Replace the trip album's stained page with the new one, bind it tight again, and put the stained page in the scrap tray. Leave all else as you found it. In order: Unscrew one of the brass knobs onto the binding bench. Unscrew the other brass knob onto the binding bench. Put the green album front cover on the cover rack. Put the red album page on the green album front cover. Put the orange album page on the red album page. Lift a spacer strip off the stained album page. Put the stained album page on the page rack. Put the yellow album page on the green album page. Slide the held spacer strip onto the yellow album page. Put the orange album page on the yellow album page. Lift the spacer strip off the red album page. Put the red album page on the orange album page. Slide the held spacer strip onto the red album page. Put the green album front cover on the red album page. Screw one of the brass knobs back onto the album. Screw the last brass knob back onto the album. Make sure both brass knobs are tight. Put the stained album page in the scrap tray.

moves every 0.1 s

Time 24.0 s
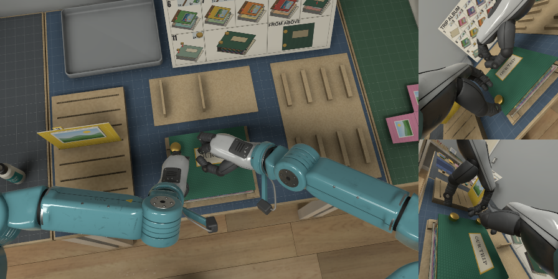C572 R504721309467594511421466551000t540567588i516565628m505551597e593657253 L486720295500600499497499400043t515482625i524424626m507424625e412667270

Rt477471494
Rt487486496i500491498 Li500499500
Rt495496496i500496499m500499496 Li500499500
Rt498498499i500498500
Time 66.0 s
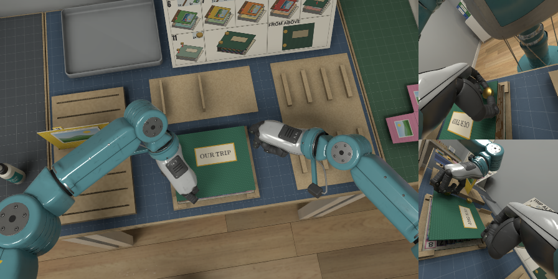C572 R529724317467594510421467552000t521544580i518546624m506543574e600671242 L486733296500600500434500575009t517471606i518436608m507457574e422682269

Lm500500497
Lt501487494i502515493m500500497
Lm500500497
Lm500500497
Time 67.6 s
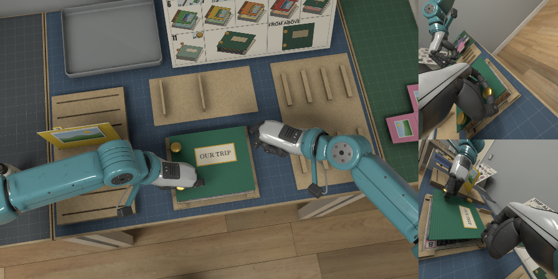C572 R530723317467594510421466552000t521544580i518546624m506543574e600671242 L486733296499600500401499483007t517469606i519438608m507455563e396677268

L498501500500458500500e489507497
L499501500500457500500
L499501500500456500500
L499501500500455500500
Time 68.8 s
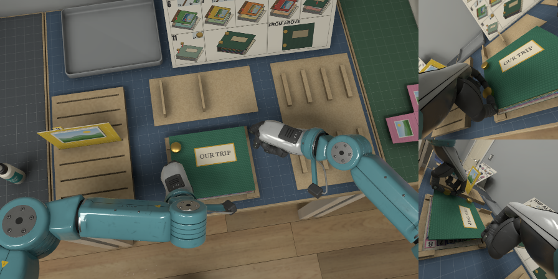C572 R529724317467594510421467552000t521544580i518546624m506543574e600671242 L485733295501600500545499411007t517469606i519438608m507455563e422685268

L500500500499486500500
L500499500500495500500e505491501
L500498500
L500497500
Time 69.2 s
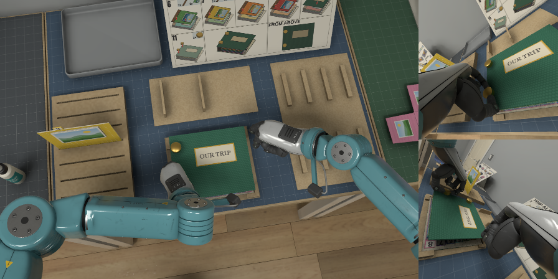C572 R529723317467594510421467552000t521544580i518546624m506543574e600671242 L485733295501600500552500415007t518469606i519438608m507455563e426682268

hold
hold
hold
L500500500
L500501500
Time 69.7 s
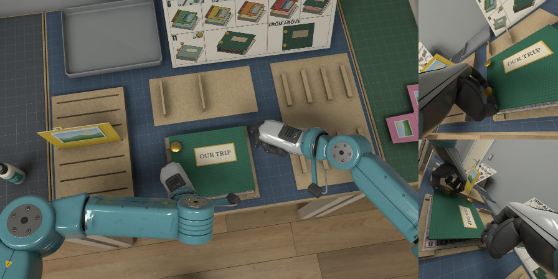C572 R529723317467594510421467552000t521544580i518546624m506543574e600671242 L485733295501600500552499414007t519469606i519438608m507455563e426682268

L500501500
L500501500
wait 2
Lt501494497i501508497
Lt500500501i500501500
Lt500501500i500499500
Lt500502500i500499500
Lt500502500i500499500
Lt500503500i500498500
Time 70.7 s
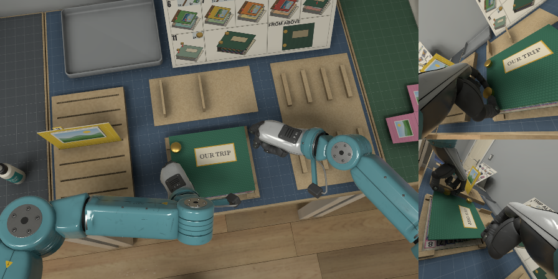C572 R529724317467594510421467552000t521544580i518546624m506543574e600671242 L485733295501600500552499414011t519472607i519436608m507455563e426682268

Lt498509499i498491499m500501504
Lt497513499i498488499m500502507
Lt498508499i498491499m500502507
Lt499503500i499496500m500500506
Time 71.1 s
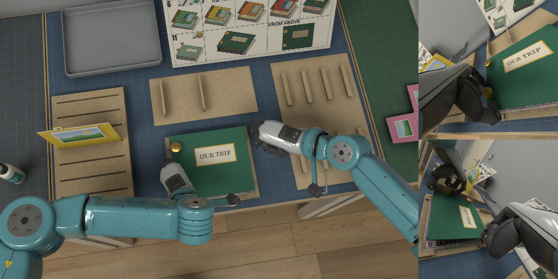C572 R529724317467594510421467552000t521544580i518546624m506543574e600671242 L485733295501600500552499414026t516482606i517425607m507457569e425682268

L500500500500505500500m500499505
L500500500500514500500
L500500501500525500500
L500500501500536500500
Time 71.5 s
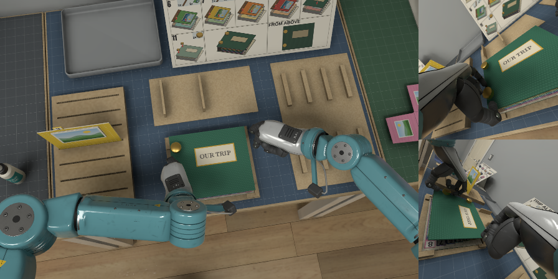C572 R529723317467594510421467552000t521544580i518546624m506543574e600671242 L485733295500600499534499406027t516482606i516424608m507457574e421682269

L500500501500542500500e462501501
L500500501500544500500
L500500501500545500500
L500500501500545500500
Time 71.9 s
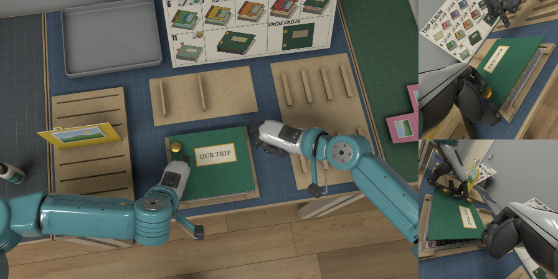C572 R529723317467594510421467552000t521544580i518546624m506543574e600671242 L485733296499600500471500404027t516482606i516424608m507457574e405681269

L500500501499545499500e469492496
L500500500499545499500
L500499500499544499500
L500500501499542499500
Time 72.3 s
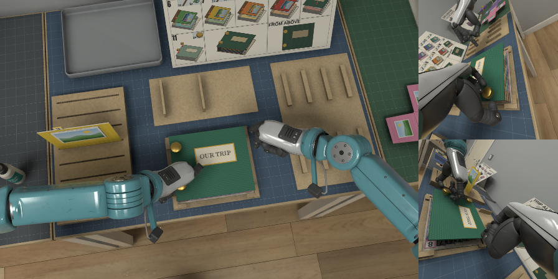C572 R529723317467594510421467552000t521544580i518546624m506543574e600671242 L485734296499600500418499442027t516482606i516424608m507457574e395678268

L501500501500540499500
L501499501500540499500
L501499500500541500500
L501500500500543500500
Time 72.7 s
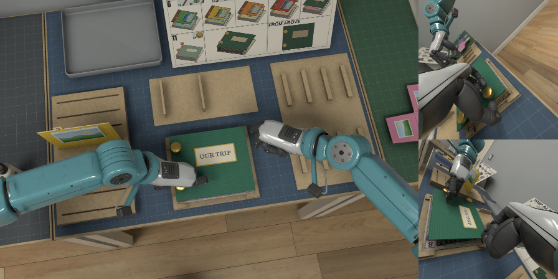C572 R529724317467594510421467552000t521544580i518546624m506543574e600671242 L486733296499600500400499497027t516482606i516424608m507456574e397680268

L501500500500545500500
L502500500500545500500
L502500499500543500500e546495503
L501500499501535500500
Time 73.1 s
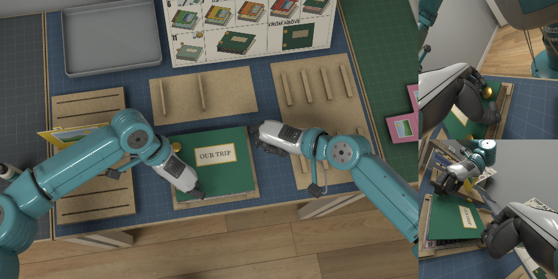C572 R529724317467594510421467552000t521544580i518546624m506543574e600671242 L486733296500600500419500558027t516482606i516424608m507456574e414683269

L500500500501525500500
L500500500500513500500
hold
hold
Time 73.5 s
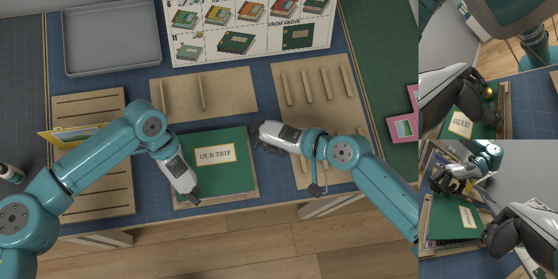C572 R529723317467594510421467552000t521544580i518546624m506543574e600671242 L487733296501600500434500575027t516482606i516424608m507456574e422681269

hold
hold
Lt500497500i500503500
Lt501495500i501505500
Li501505500
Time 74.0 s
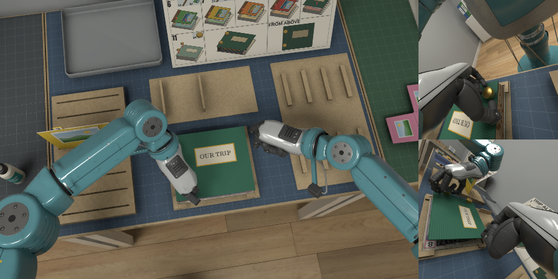C572 R529724317467594510421467552000t521544580i518546624m506543574e600671242 L487733296500600500434500575022t516479606i517428608m507456574e422681269

Li501505500
Li500505500
Lt500499500i500505500
Lt500497500i500505500
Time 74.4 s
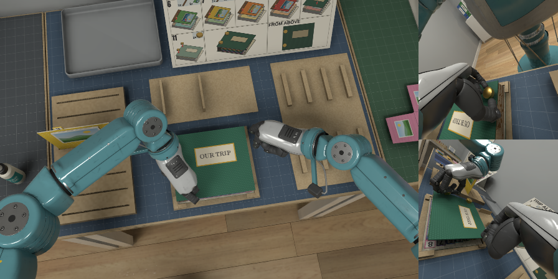C572 R529724317467594510421467552000t521544580i518546624m506543574e600671242 L487733296500600500434500575017t517477606i517434608m507456574e422681269

Lt500496500i500505500
Lt501496500i501505500
Lt501496500i500499500
Lt500496500i500499500
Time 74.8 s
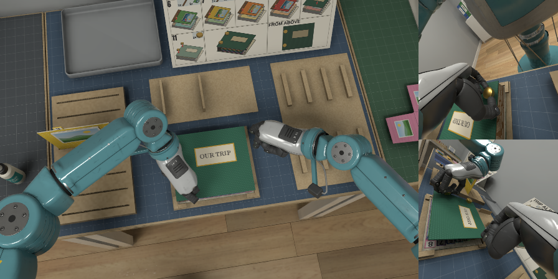C572 R530724317467594510421467552000t521544580i518546624m506543574e600671242 L487733296500600500434500575011t518472607i518435608m507456574e422681269

Lt500499499i501504498
Lt500495497i502510496m500500497
hold
Lm500500497
Lt501495498m500500497
